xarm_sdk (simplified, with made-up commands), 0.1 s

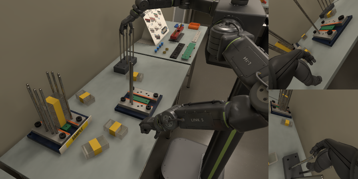R 626 -136 263, -1 0 -100, 83 56 0, 26, tips 12 20 105, 20 59 105, 6 59 105, -9 34 55, -18 33 50. L 248 399 73, 0 0 -100, -96 27 0, 43, tips 13 -11 104, 20 -67 105, 5 -67 105, -8 -34 55, -18 -33 50. Base. Camera 103 882 691, 33 -72 -61, -91 -42 1
right.set_servo_cartesian([625.6, -136.0, 262.9, -179.8, -0.4, 124.1])
right.set_gripper_position(274)
right.move_thumb(12.1, 20.4, 104.6)
right.move_index(20.0, 58.8, 105.5)
right.move_middle(5.6, 59.1, 105.3)
right.move_ring(-8.7, 33.8, 55.3)
right.move_little(-17.8, 32.6, 50.3)
left.set_servo_cartesian([247.7, 399.3, 73.2, -179.7, 0.0, -105.8])
left.set_gripper_position(449)
left.move_thumb(12.9, -11.5, 104.0)
left.move_index(20.3, -66.7, 105.4)
left.move_middle(5.4, -66.6, 105.5)
left.move_ring(-8.2, -33.9, 55.2)
left.move_little(-18.2, -33.0, 49.7)
base.move(0.0, 0.0, 0.0)

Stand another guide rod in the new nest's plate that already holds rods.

right.set_servo_cartesian([625.6, -136.3, 262.7, -179.8, -0.4, 124.1])
right.set_gripper_position(252)
right.move_thumb(12.6, 23.3, 104.6)
right.move_index(20.0, 55.8, 105.5)
right.move_middle(5.6, 56.6, 105.3)
right.move_ring(-8.7, 33.3, 55.7)
right.move_little(-17.7, 32.5, 50.4)
left.set_servo_cartesian([247.6, 399.5, 73.1, -179.7, 0.0, -105.8])
left.set_gripper_position(447)
left.move_thumb(12.8, -11.5, 104.0)
left.move_little(-18.1, -33.0, 49.5)
base.move(0.1, 0.1, 0.0)
